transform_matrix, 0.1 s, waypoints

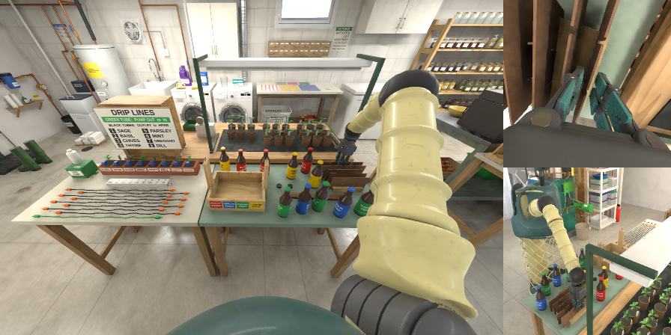R 634 -899 886, 0 0 -100, 89 -45 0, 22. Base. Camera 128 -40 1516, 70 -34 -62, -44 -90 0
matrix: 0.452 0.892 -0.004 0.634 0.892 -0.452 0.002 -0.899 0.001 -0.004 -1.000 0.886; gripper: 0.022
base: 0.000 0.000 0.000

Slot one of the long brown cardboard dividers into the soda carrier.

matrix: 0.446 0.895 -0.003 0.634 0.895 -0.446 0.000 -0.899 -0.001 -0.003 -1.000 0.884; gripper: 0.000
